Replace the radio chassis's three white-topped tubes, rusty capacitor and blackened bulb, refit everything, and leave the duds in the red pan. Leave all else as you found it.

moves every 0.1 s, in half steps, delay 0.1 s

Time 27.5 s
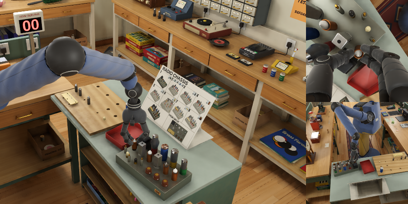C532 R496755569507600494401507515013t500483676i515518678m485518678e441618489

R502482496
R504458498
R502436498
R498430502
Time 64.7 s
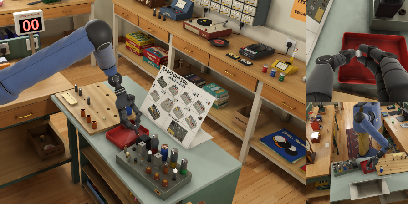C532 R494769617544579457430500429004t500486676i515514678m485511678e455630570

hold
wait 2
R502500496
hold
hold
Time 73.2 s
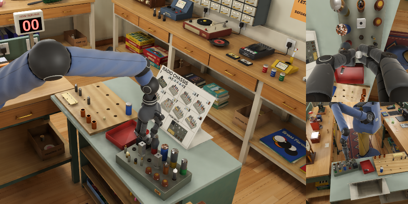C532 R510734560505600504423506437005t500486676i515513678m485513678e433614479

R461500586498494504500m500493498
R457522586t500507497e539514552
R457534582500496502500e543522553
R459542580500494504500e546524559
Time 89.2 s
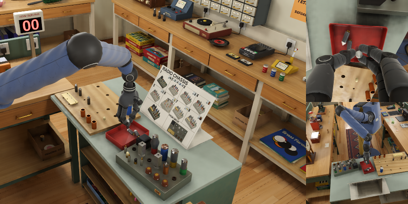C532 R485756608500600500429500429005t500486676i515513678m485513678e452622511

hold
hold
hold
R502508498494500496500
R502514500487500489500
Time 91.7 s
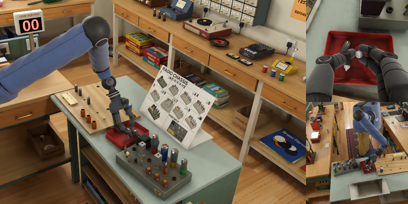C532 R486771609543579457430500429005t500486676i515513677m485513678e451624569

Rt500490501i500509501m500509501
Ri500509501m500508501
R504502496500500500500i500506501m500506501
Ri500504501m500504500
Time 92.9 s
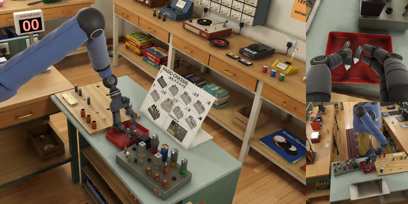C532 R487767609539583461430500429025t500476676i515523678m485523678e446615565

R468462536515500513500e502492466
R446468559513500511500e500500498
R436476568511502511500
R434478568511502511500
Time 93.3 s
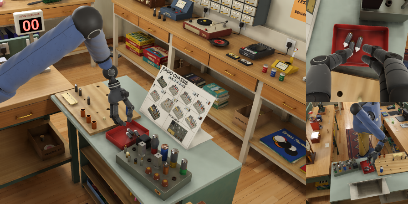C532 R478759619531590471430501429025t500476676i515523678m485523678e446613558

R434484568513502511500
R436486568515502511500
R438490570515502513500
R437492572513502513500
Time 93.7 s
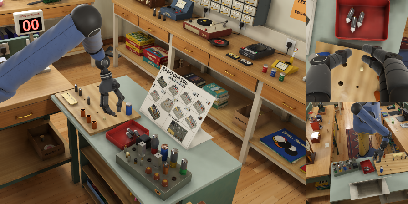C532 R463755635524595479428503430025t500476676i515523678m485523678e446613559

R435496572513502511500
R435496574515502511500
R433496574515502511500
R433498574515502511500
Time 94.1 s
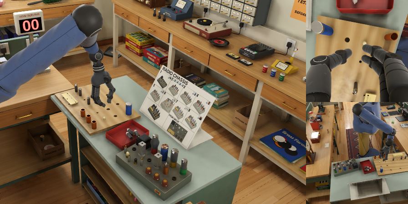C532 R448753652517598489427504432025t500476676i515523678m485523678e446615565

R433502574515502511500
R435504572515502513500
R440506566515502511500
R449510555513502509500
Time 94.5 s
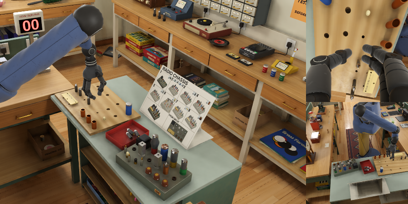C532 R433753668509600498426506433025t500476676i515523678m485523678e446617572

R462516538511500509500
R477516523
R492510507
hold
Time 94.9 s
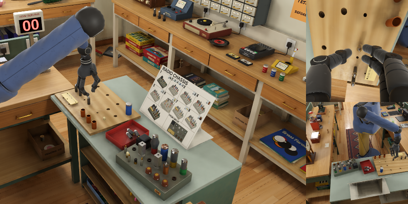C532 R425755677505600504425507434025t500476676i515523678m485523678e446619575

hold
hold
hold
R502516498502502500500
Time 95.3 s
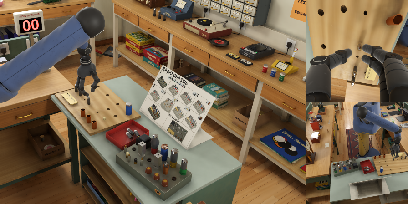C532 R425755676505600504425507434025t500476676i515523678m485523678e447620574

R502532496
R502542496500502500500
R502542498
R502534498
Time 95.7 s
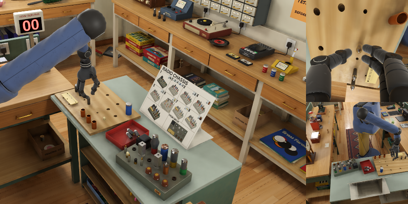C532 R425762677505600505424507435025t500476676i515523678m485523678e448623578

R502522496
hold
R502504496
hold
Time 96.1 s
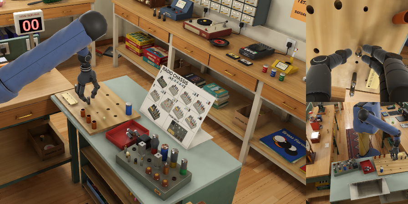C532 R425766676505600505424507435025t500476676i515523678m485523678e448624578

hold
Rt500505500i500495500m500494500
hold
Rt500505500i500495500m500494500
Rt500505500i500495500m500494500
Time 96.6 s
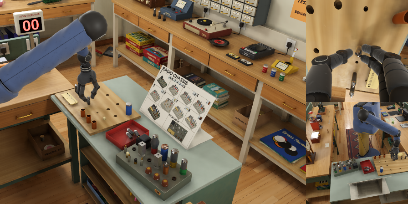C532 R425766676505600505424507435016t500480676i515519678m485518678e449624578

Rt500505500i500495500m500494500
Rt500505500i500495500m500494500
Rt500499500i500494500m500499499
Rt500502499i500498499m500497498
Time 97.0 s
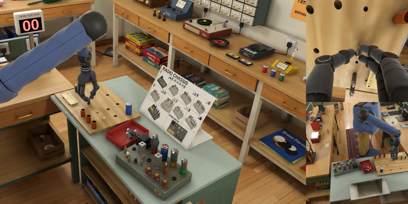C532 R425766676505600505424507435008t500484677i515514679m485514679e449624578

Rt500506497i500497498m500495497
Rt500508497
Rm500496499
R504500498t500506498i500497499
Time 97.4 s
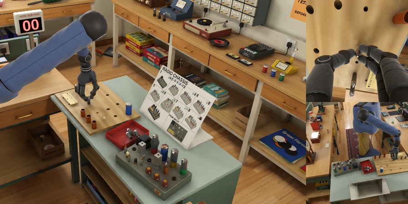C532 R425766676505600505424507435006t500484676i515514678m485513678e449624578

Ri500496498m500495498
hold
R502500498m500494498
R502496498
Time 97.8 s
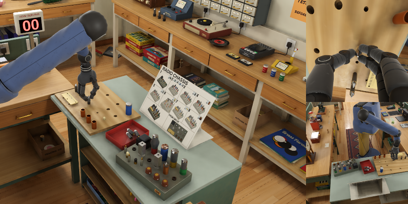C532 R425766677505600505424507435006t500485676i515514678m485513678e448624578

R502486496t500506498
R504474498i500496499
R506456494
R509434489
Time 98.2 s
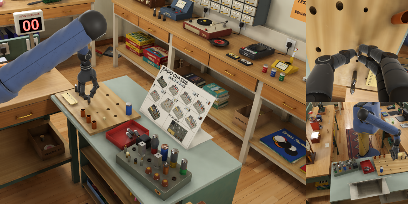C532 R425762677505600505424507435006t500485676i515514678m485513678e448622575

R515418479t500507497i500495498
R526410468i500494498m500493498
R535414456
R546422441
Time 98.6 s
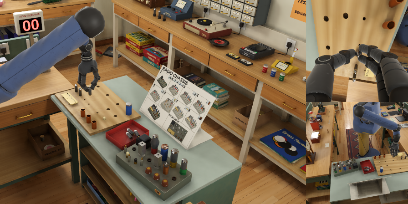C532 R429743672505600506425507435005t500485676i515513678m485513678e447615561

R552430431498502500500
R555438425
R557446421
R561452420
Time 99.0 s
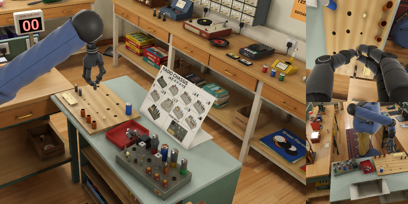C532 R439728657505600506424507435005t500485676i515513678m485513678e449614540

R561460416498502498500
R561468414e483482443
R562472412e459452449
R560474411e455450453
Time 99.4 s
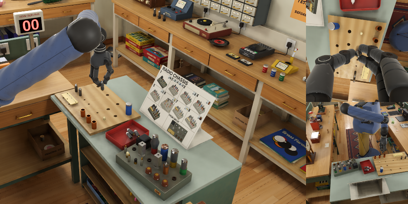C532 R452720640505600506424508436005t500485676i515513678m485513678e446611521

R560478409e469472450
R564488406498502500500e479490449
R568492406e481492453
R568494408e480492459
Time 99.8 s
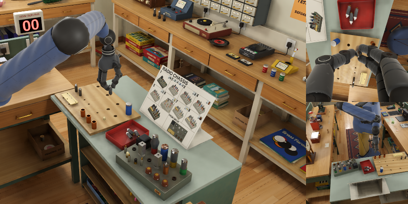C532 R465715620505600506423507437005t500485676i515513678m485513678e440609503

R568496412
R566500412
R564506412
R562512412498502498500
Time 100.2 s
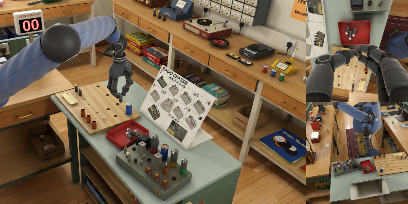C532 R479715601505600505423507437005t500485676i515513678m485513678e435610490

R561516414e500516470
R564524412
R566532412
R563536414498502500500
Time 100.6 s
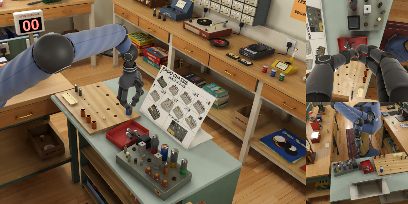C532 R493718582505600505423507437005t500485676i515513678m485513678e433614480

R561540418
R559548417
R555558421
R551568427500502498500
